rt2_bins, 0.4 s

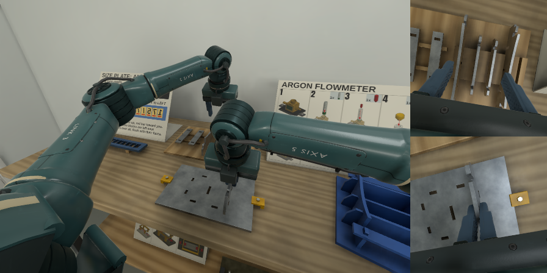R 405 168 65, 35 10 -93, 26 -96 -1, 6. L 620 320 148, 38 10 -92, 22 -97 -2, 77. Base. Head 34 28. Camera 105 51 366, 73 49 -48, 56 -83 0

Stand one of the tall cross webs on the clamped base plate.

0 128 129 124 127 128 128 255 136 132 119 124 132 136 77 128 128 128 128 128
